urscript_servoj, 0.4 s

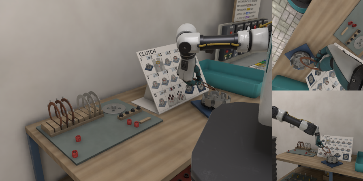R joints -9 68 104 50 -93 -54, 295 -601 167, -27 -77 -58, 27 51 -81, 0, tips 15 40 124, 24 53 125, 9 52 125, -10 43 56, -22 42 51. Torso joints 439. Base. Camera 84 389 512, 42 -83 -37, -89 -46 -1
servoj([-0.1624, 1.1872, 1.8098, 0.8661, -1.6249, -0.9467])
rq_move(255)
set_thumb([0.015, 0.040, 0.124])
set_index([0.024, 0.053, 0.125])
set_middle([0.009, 0.052, 0.125])
set_ring([-0.010, 0.043, 0.056])
set_little([-0.022, 0.042, 0.051])
set_torso([0.439])
set_base([0.000, 0.000, 0.0000])

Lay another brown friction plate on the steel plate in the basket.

servoj([-0.2413, 1.2188, 1.6296, 0.8407, -1.5537, -1.0278])
set_thumb([0.015, 0.063, 0.114])
set_index([0.021, 0.043, 0.121])
set_middle([0.005, 0.039, 0.117])
set_ring([-0.011, 0.043, 0.056])
set_little([-0.021, 0.041, 0.052])
set_base([0.000, 0.000, 0.0002])
